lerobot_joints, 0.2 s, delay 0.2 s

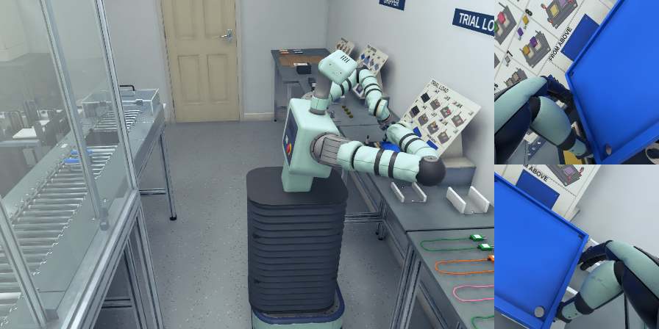R joints 86 65 -65 137 88 -99 134, 434 -97 136, 0 24 -97, 100 -8 -2, 70, tips 12 -2 105, 18 81 105, 3 81 105. L joints 112 60 -89 134 101 -108 137, 435 123 143, 1 15 -99, -100 -8 -2, 67, tips 4 -1 104, 13 -81 105, 3 -80 105. Torso joints 209. Base. Camera -249 -1423 877, 1 88 -47, 100 -3 -3
{"right_j1.pos": 86.4, "right_j2.pos": 64.5, "right_j3.pos": -64.9, "right_j4.pos": 137.3, "right_j5.pos": 88.1, "right_j6.pos": -99.3, "right_j7.pos": 134.1, "right_grip.pos": 87, "right_thumb_x.pos": 12.3, "right_thumb_y.pos": -2.0, "right_thumb_z.pos": 104.6, "right_index_x.pos": 18.3, "right_index_y.pos": 80.5, "right_index_z.pos": 105.3, "right_middle_x.pos": 3.1, "right_middle_y.pos": 80.9, "right_middle_z.pos": 105.4, "left_j1.pos": 111.8, "left_j2.pos": 59.6, "left_j3.pos": -88.9, "left_j4.pos": 133.9, "left_j5.pos": 100.5, "left_j6.pos": -108.3, "left_j7.pos": 136.6, "left_grip.pos": 83, "left_thumb_x.pos": 3.7, "left_thumb_y.pos": -1.0, "left_thumb_z.pos": 104.2, "left_index_x.pos": 12.9, "left_index_y.pos": -81.4, "left_index_z.pos": 104.9, "left_middle_x.pos": 2.8, "left_middle_y.pos": -79.5, "left_middle_z.pos": 105.2, "t1.pos": 209.3, "forward.pos": 0.0, "left.pos": 0.0, "turn_left.pos": 0.0}

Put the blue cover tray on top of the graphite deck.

{"right_j1.pos": 96.4, "right_j2.pos": 45.0, "right_j3.pos": -71.7, "right_j4.pos": 129.0, "right_j5.pos": 90.7, "right_j6.pos": -107.9, "right_j7.pos": 149.2, "right_grip.pos": 86, "right_thumb_x.pos": 28.0, "right_thumb_y.pos": -0.7, "right_thumb_z.pos": 104.4, "right_index_x.pos": 22.7, "right_index_y.pos": 80.0, "right_index_z.pos": 105.4, "right_middle_x.pos": 3.2, "right_middle_y.pos": 81.1, "right_middle_z.pos": 105.4, "left_j1.pos": 105.2, "left_j2.pos": 79.1, "left_j3.pos": -86.5, "left_j4.pos": 141.5, "left_j5.pos": 93.8, "left_j6.pos": -101.7, "left_j7.pos": 122.0, "left_grip.pos": 74, "left_thumb_x.pos": 12.6, "left_thumb_y.pos": -4.7, "left_thumb_z.pos": 105.2, "left_index_x.pos": 17.8, "left_index_y.pos": -76.5, "left_index_z.pos": 105.9, "left_middle_x.pos": 3.8, "left_middle_y.pos": -78.5, "left_middle_z.pos": 105.2, "t1.pos": 209.3, "forward.pos": 0.1, "left.pos": -0.1, "turn_left.pos": 0.0}
